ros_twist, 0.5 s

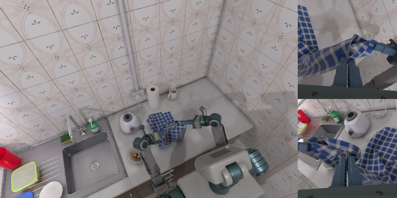R 492 -128 1189, 57 68 -46, 53 -73 -43, 3. L 495 37 1187, 28 -84 -46, -44 -54 72, 2. Camera -10 277 2236, 60 -20 -77, -41 -91 -8

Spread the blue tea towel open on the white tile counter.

right_twist: {linear: {x: -0.017, y: 0.000, z: -0.019}, angular: {x: 0.04, y: 0.03, z: 0.03}}
right_gripper: {position: 0.002}
left_twist: {linear: {x: -0.015, y: 0.001, z: -0.019}, angular: {x: -0.03, y: 0.04, z: -0.02}}
left_gripper: {position: 0.004}
